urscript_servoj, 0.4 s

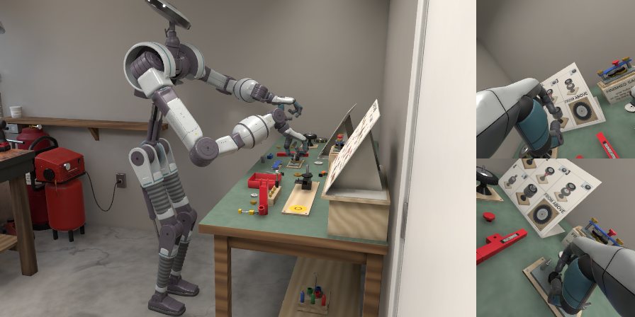R joints 48 9 -52 95 13 -77 32, 679 152 886, 4 0 -100, 92 40 4, 6, tips 24 39 133, 27 78 135, 9 54 92. L joints 33 72 -36 132 6 -68 78, 621 374 1053, 44 12 -89, -86 -24 -45, 7, tips 24 -39 134, 27 -77 135, 9 -54 93. Torso joints 544. Base. Camera 1062 -2058 1455, -30 92 -25, 95 30 0
servoj([0.8403, 0.1562, -0.9031, 1.6640, 0.2332, -1.3390, 0.5556]) # right
rq_move(241) # right
set_thumb([0.024, 0.039, 0.133]) # right
set_index([0.027, 0.078, 0.135]) # right
set_middle([0.009, 0.054, 0.092]) # right
servoj([0.5735, 1.2537, -0.6367, 2.2957, 0.1045, -1.1920, 1.3664]) # left
rq_move(241) # left
set_thumb([0.024, -0.039, 0.134]) # left
set_index([0.027, -0.077, 0.135]) # left
set_middle([0.009, -0.054, 0.093]) # left
set_torso([0.544])
set_base([0.000, 0.000, 0.0000])

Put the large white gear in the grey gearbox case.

servoj([0.8582, 0.1523, -0.8901, 1.6940, 0.2470, -1.3854, 0.5521]) # right
set_thumb([0.024, 0.040, 0.133]) # right
set_middle([0.009, 0.054, 0.093]) # right
rq_move(242) # left
set_thumb([0.025, -0.039, 0.133]) # left
set_index([0.027, -0.077, 0.136]) # left
